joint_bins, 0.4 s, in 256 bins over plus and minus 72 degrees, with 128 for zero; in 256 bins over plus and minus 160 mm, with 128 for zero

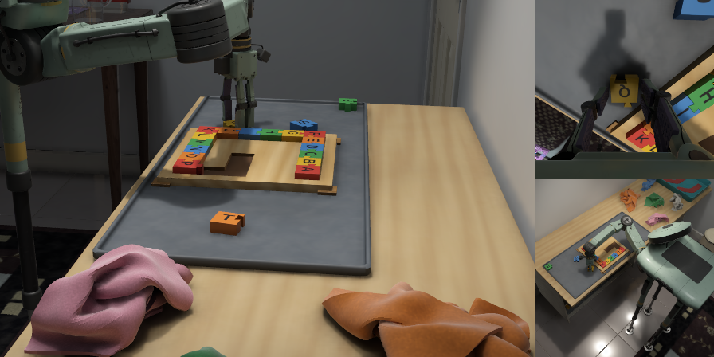R joints 26 101 -85 120 -78 89 50, 564 240 38, 0 0 -100, 70 -71 0, 52. Torso joints 555. Base. Camera 826 -1457 517, -11 93 -34, 99 12 1

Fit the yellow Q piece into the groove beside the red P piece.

128 128 128 128 128 128 128 71 128 128 128 128
